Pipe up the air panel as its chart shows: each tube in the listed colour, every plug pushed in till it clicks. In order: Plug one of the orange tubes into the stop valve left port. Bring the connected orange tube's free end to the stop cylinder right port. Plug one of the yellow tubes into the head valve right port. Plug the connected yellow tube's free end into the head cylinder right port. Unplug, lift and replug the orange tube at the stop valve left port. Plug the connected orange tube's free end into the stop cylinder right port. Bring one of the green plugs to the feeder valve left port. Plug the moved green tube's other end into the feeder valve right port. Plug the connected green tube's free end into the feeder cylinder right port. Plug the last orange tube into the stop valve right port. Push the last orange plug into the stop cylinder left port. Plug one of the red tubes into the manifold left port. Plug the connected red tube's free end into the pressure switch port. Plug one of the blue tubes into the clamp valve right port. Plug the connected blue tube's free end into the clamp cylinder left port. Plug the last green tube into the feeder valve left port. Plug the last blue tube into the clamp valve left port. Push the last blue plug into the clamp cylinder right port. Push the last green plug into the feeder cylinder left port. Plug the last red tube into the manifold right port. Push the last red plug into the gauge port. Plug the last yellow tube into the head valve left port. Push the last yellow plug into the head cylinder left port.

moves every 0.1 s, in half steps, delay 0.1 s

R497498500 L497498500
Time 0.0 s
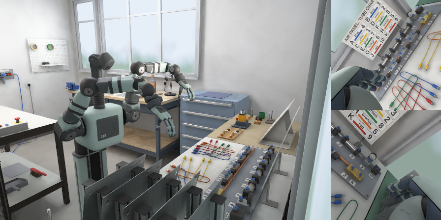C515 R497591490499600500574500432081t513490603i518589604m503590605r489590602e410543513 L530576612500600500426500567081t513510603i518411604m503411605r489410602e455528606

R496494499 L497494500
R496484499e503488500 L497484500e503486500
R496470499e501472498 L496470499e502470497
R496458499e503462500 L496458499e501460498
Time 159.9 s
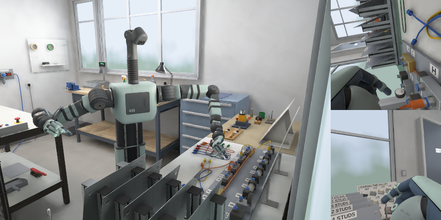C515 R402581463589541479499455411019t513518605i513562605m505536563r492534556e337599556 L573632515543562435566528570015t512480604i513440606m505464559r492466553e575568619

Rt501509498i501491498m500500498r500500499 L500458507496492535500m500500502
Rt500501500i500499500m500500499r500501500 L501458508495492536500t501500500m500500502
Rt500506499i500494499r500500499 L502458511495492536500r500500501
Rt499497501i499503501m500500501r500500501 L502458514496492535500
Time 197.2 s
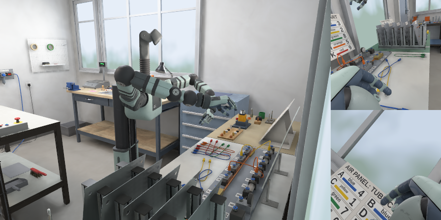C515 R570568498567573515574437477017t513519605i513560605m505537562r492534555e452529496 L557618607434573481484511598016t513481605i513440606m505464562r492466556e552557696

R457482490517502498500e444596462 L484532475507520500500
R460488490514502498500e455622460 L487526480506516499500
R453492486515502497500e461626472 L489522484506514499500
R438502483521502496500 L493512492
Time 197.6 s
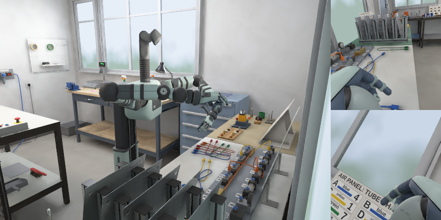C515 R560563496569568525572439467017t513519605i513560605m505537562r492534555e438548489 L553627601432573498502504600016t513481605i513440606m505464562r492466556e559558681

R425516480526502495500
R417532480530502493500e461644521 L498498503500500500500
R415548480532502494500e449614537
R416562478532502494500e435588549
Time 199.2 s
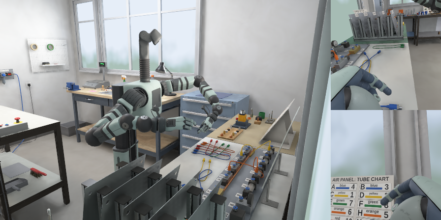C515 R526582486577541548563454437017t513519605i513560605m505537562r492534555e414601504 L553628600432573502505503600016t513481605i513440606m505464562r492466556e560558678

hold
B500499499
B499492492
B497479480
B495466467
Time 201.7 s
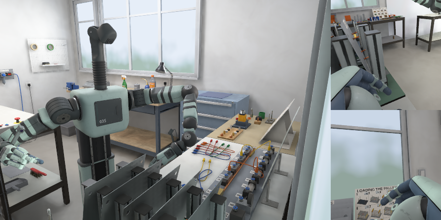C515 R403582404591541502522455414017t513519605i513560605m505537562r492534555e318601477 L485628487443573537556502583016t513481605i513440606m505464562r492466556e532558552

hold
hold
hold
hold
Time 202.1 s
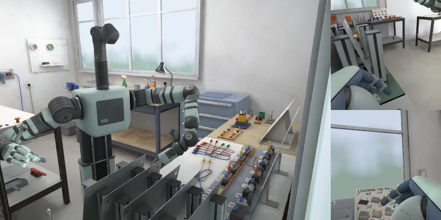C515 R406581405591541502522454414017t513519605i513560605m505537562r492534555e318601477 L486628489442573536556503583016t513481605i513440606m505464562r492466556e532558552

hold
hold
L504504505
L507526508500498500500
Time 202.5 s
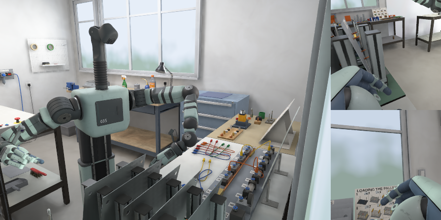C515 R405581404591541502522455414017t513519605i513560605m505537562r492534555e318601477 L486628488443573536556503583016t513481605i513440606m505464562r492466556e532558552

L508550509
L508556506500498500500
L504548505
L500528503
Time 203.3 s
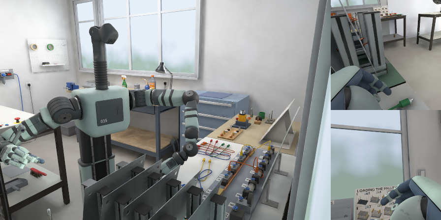C515 R405581405591541502522454414017t513519605i513560605m505537562r492534555e318601477 L487641489442573536555502584016t513481605i513440606m505464562r492466556e532565549

L470526530499498502500t500496499i500505499
L468540529t501488497i501513497m500500499r500500498
L476548522t500499500i500502500m500500501r499500500
L485554513500498500500t501493499i501507499m500500499r500500499
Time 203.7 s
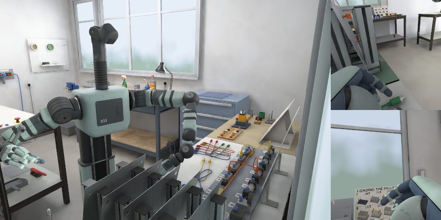C515 R405581405591541502522454414017t513519605i513560605m505537562r492534555e318601477 L482646493441573535554503584009t513477604i513446605m505464562r492466555e532568551

L491552508t499504501i499494501m500500501r500500501
L496540505
L499524504498498499500t499505501
L500510503
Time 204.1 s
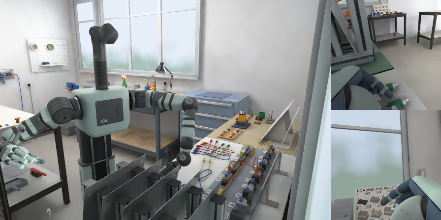C515 R405581404591541502522455414017t513519605i513560605m505537562r492534555e318601477 L480657495441573535553503585008t513476604i513446605m505464562r492466555e531574548

hold
L499502504
hold
Lt498500500i500501500
L499504504t498496500i500504500
L499506504
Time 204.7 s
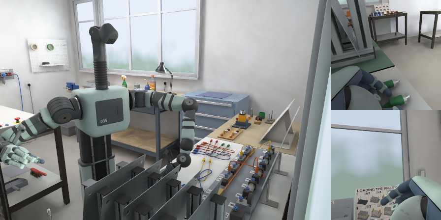C515 R405581405591541502522454414017t513519605i513560605m505537562r492534555e318601477 L480658495441573534553503585010t514477604i513444605m505464562r492466555e531575548

Li500504500
L498506503t498496500i500505500
hold
Lt498496500i501505500
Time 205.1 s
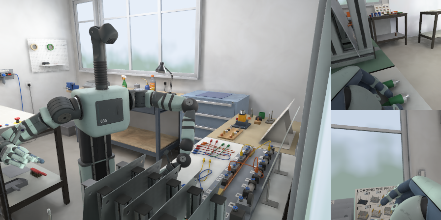C515 R405581405591541502522454414017t513519605i513560605m505537562r492534555e318601477 L480658495441573534553503585006t515474604i513447605m505464562r492466555e531575548

R500498503 L500506507t498500500i500502500
Lt498493498i501507498m500500499r500500499
Lt499487496i502513495m500500497r500500497
Lt500483494i503517493
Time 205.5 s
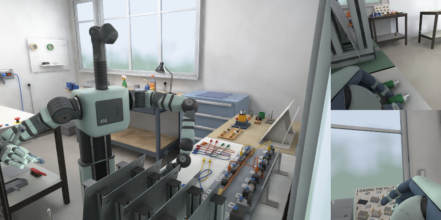C515 R405581404591541502522454414017t513519605i513560605m505537562r492534555e318601477 L480658494441573534553504585004t515473605i513449606m505464562r492466555e531575548

Lt499484494m500500497
Lt499484494i502517493m500500497r500500498
Lr500500498
Lm500500497r500500498
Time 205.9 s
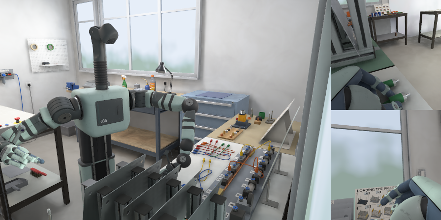C515 R405581405591541502522454414017t513519605i513560605m505537562r492534555e318601477 L480658495441573534553503585001t516471604i515450605m505464558r492466552e531575548

L502502504
L506490502m500500497r500500498
L508470499
L509442494t500486495i502514495r500499498e507468513
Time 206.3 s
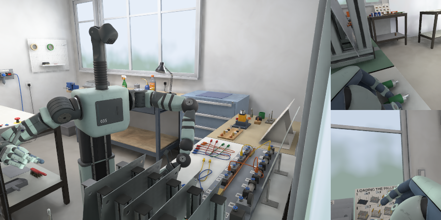C515 R405582404591541502522455414017t513519605i513560605m505537562r492534555e318601477 L480658495441573534553503585001t515471604i513451605m506464555r492466550e531575548

L514422491t500491497i502509497m500499498r500499498e510460520
L520408490490500497500t499493498i501508498m500499499
L523402487479500494500r500499499
L525402487472500491500t500493498
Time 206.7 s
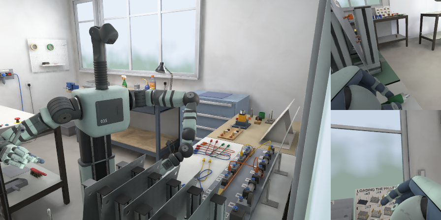C515 R405581404591541502522454414017t513519605i513560605m505537562r492534555e318601477 L483642492442575531553505585003t514472604i513450606m506463553r492465548e533565554

L525404487467500490500r500499500
L525406487464500490500
L527406485463500489500
L527406485464500488500
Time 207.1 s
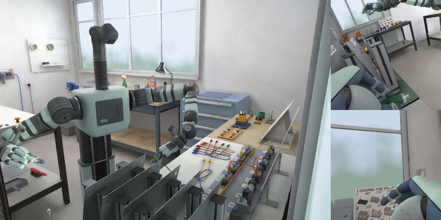C515 R405581405591541502522454414017t513519605i513560605m505537562r492534555e318601477 L489621488448584512553521582003t514472604i513450606m506463553r492464547e534555565

L525406487464498488500
L524406488463498489500e496488545
L521406489464500490500e497494540
L519406492464500490500
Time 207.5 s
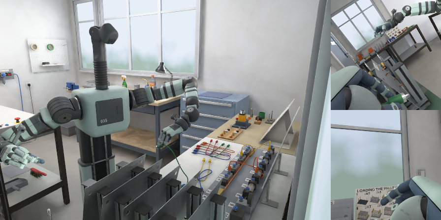C515 R405581405591541502522454414017t513519605i513560605m505537562r492534555e318601477 L495601484455589487555538574003t514472604i513450606m506463553r492464547e533549575

L516404492463500489500
L514404495464498488500
L510404497464498488500
L504402501463500489500
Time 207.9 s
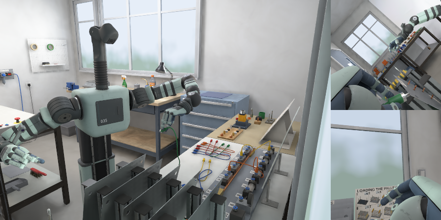C515 R405581405591541502522454414017t513519605i513560605m505537562r492534555e318601477 L499580481463585463559552562003t514472604i513450606m506463553r492464547e531547583

L502402504464500490500
L500406510464500490500
L498412519466498489500
L497432540478492489500
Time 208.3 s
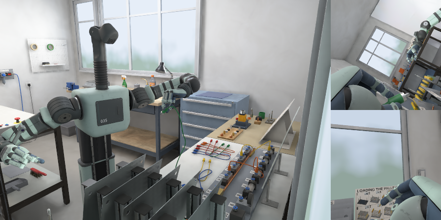C515 R405581405591541502522454414017t513519605i513560605m505537562r492534555e318601477 L500556481471573439564563544003t514472604i513450606m506463553r492464547e529546591

L497454563493486490500
L498480584503478487500t501492498
L502502597509472484500t501490497i502511496
L514520594514470485500t501488496i502512495
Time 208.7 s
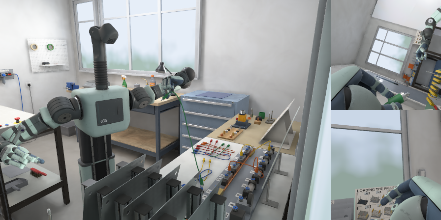C515 R405581405591541502522454414017t513519605i513560605m505537562r492534555e318601477 L500548493483572432564560547003t515472604i513450606m506463553r492464547e526549603

L531532581514470485500t500486495i502514494
L552542560514470485500t501484494i503515494
L568550542514468485500t501483494i503516494
L575556530515468484500t500483494
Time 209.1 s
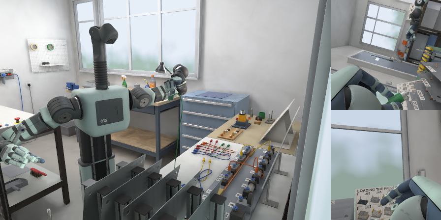C515 R405581405591541502522454414017t513519605i513560605m505537562r492534555e318600477 L509556511509579439555547569002t516471604i514451605m506463553r492464547e521565615

L579556522515468484500r500499499
L581556519515468484500t500484494i502517493
L581558519514468485500
L581558519514468485500
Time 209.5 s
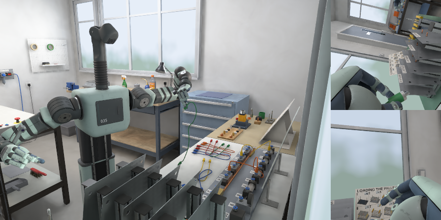C515 R405581405591541502522454414017t513519605i513560605m505537562r492534555e318600477 L525567516529582451544535583002t516471604i513450605m506463553r492463547e521568616

L581558519515466484500
L579556518513466483500
L579558518512468484500
L581558516512468484500
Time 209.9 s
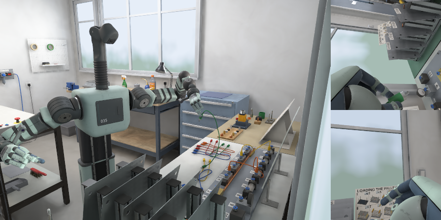C515 R405581405591541502522454414017t513519605i513560605m505537562r492534555e318600477 L544581520548582469525521595002t516471604i513450605m506463553r492463547e520570617

L582558518512468484500
L582558518512468484500
L581558516512468484500
L577562514512466484500
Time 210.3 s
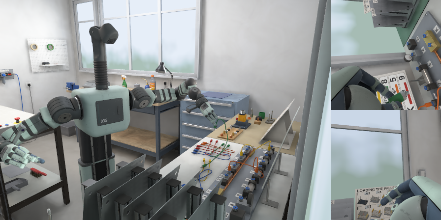C515 R405581405591541502522454414017t513519605i513560605m505537562r492534555e318600477 L563594524562578490503510599002t516471604i513450605m506463553r492463547e521570616

L574568511512468484500
L570576511511472486500
L563584510507478490500
L553590510504488495500e515498477
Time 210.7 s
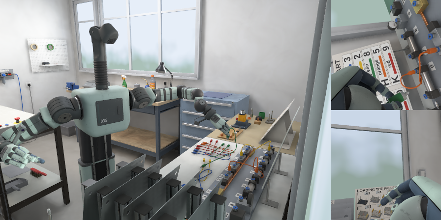C515 R405581405591541502522454414017t513519605i513560605m505537562r492534555e318600477 L580609528570570514480501598002t516471604i513450605m506463553r492463547e524566611

L544592508
L532584504
L524570501
L513552500
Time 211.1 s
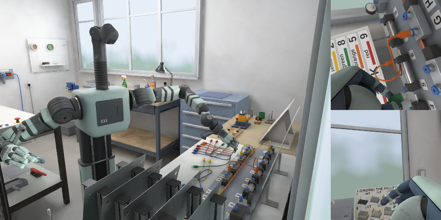C515 R405581405591541502522454414017t513519605i513560605m505537562r492534555e318601477 L590629530570568520474499597002t516471604i513450605m506463553r492463546e527565605

L506534499
L502516501t498489497i502512496m500499499
Lt497494498i501508497
hold
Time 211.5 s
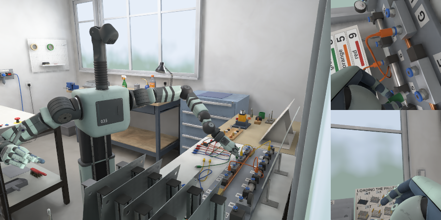C515 R405581405591541502522454414017t513519605i513560605m505537562r492534555e318601477 L593637530571568519475499597002t516471604i513450605m506462553r492463547e529565601

Lt499493498m500500501r500501501
hold
hold
L498498499t501491498i501507498
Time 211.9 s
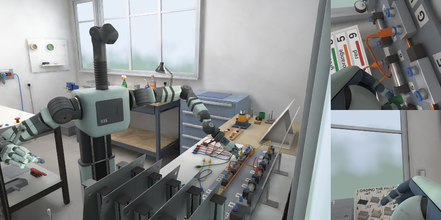C515 R405581405591541502522454414017t513519605i513560605m505537562r492534555e318601477 L593637530571568519475500597004t513473605i513451605m506462553r492464547e529565601

L497498498
hold
hold
hold
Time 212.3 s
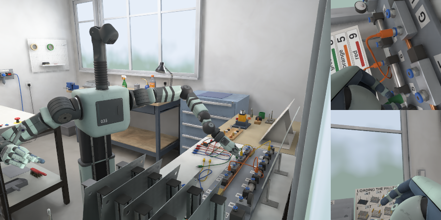C515 R405581405591541502522454414017t513519605i513560605m505537562r492534555e318601477 L593637530571568519475500597003t514472605i513450605m506462553r492464547e529565601

hold
hold
hold
Lt502492497
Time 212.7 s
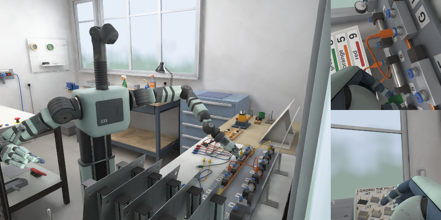C515 R405581405591541502522454414017t513519605i513560605m505537562r492534555e318601477 L593637530571568519475500597003t514472605i513450605m506462553r492464547e529565601

hold
hold
hold
hold
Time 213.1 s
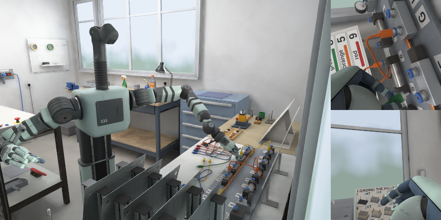C515 R405581405591541502522454414017t513519605i513560605m505537562r492534555e318601477 L593637530571568519475500597003t515472604i513450605m506462553r492464547e529565601

hold
hold
hold
hold
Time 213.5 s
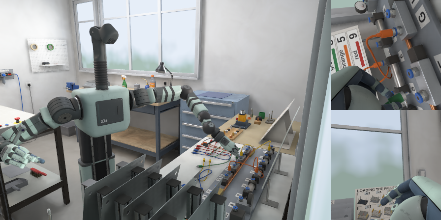C515 R405581405591541502522454414017t513519605i513560605m505537562r492534555e318601477 L593637530571568519475500597003t515472604i513450605m506462553r492464547e529565601

hold
hold
hold
hold
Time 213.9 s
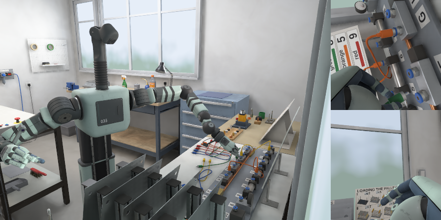C515 R405581405591541502522454414017t513519605i513560605m505537562r492534555e318601477 L593637530571568519475500597003t515472604i513450605m506462553r492464547e529565601

hold
hold
hold
L499500504501500496500
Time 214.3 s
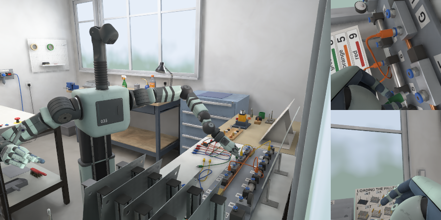C515 R405581405591541502522454414017t513519605i513560605m505537562r492534555e318601477 L593637530571568519475500597003t515472604i513450605m506462553r492464547e529565601

L500504507504500491500t499493498
L498506509507500490500
L500506507506500492500
L500506507504500491500
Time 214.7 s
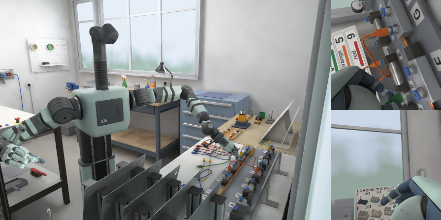C515 R405581405591541502522454414017t513519605i513560605m505537562r492534555e318601477 L593638531574564521475498597003t515472604i513450605m506462553r492464547e529566601

L500506507504500491500
L499508504504500495500
L500508503
L499508504498500499500
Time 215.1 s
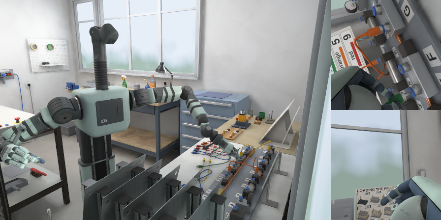C515 R405581405591541502522454414017t513519605i513560605m505537562r492534555e318601477 L593639532577559523475496597003t515472604i513450605m506462553r492464547e530566600

L498506503497500498500
L498508503496500499500
L498510503496500499500t501491498i502510497
Lt502489497i502512496
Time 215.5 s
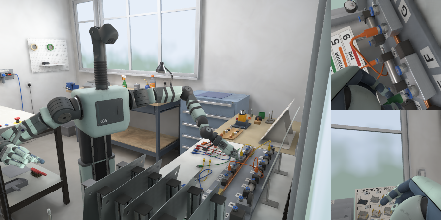C515 R405581405591541502522454414017t513519605i513560605m505537562r492534555e318601477 L593641532578559521475498597003t514472604i513450605m506462553r492464547e530567599

Lt502488496i502513495
Lt503486495i503515494m500500499
Lt503485494i503517493
Lt503484494r500499499
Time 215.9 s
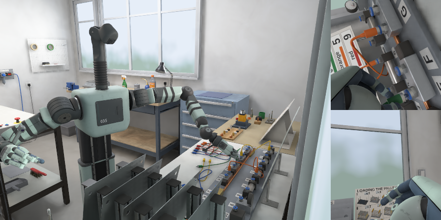C515 R405581405591541502522454414017t513519605i513560605m505537562r492534555e318601477 L593641532578559521474500597002t514471604i513450605m506462553r492464547e530567599

hold
hold
hold
hold
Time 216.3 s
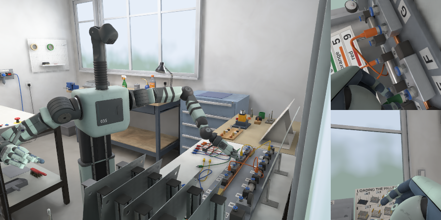C515 R405581405591541502522454414017t513519605i513560605m505537562r492534555e318601477 L593641532578559521474500597002t514471604i513450605m506462552r492463547e530567599

hold
hold
L501508506497500500500
L502510507t504485495i503515494
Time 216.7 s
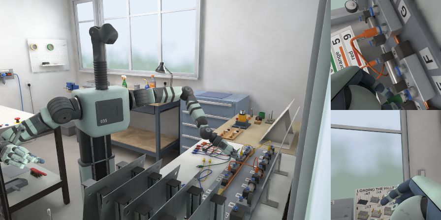C515 R405581405591541502522454414017t513519605i513560605m505537562r492534555e318601477 L593641532578559521474500597002t514471604i513450605m506462552r492463546e530567599

hold
hold
Lt503486495
hold
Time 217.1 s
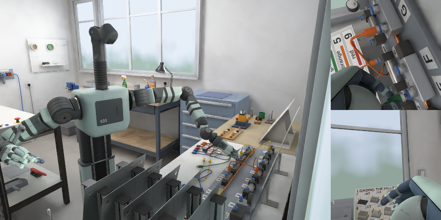C515 R405581405591541502522454414017t513519605i513560605m505537562r492534555e318601477 L593641532578559520474501597002t514471604i514450605m506462552r492463546e530567599

Li502515495
Lt504487496
hold
hold
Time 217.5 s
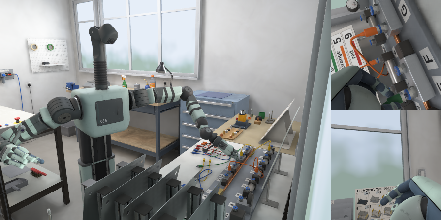C515 R405581405591541502522454414017t513519605i513560605m505537562r492534555e318601477 L593641532579559520474501597002t514471604i514450606m506462552r492463546e530567599

hold
L499502504t502493498i500508497
L500498503t500499500i500499500
L500498503t499500500
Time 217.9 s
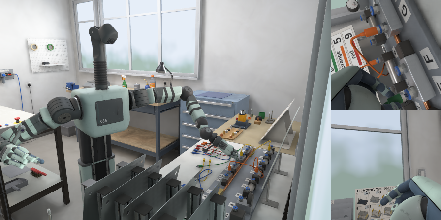C515 R405581405591541502522454414017t513519605i513560605m505537562r492534555e318601477 L593641532578559520474501597003t515471604i514450606m506462552r492463546e530567599

Lt500501500
Li501500500
L499498502t500501500i500499500
Lt500505500i500495500
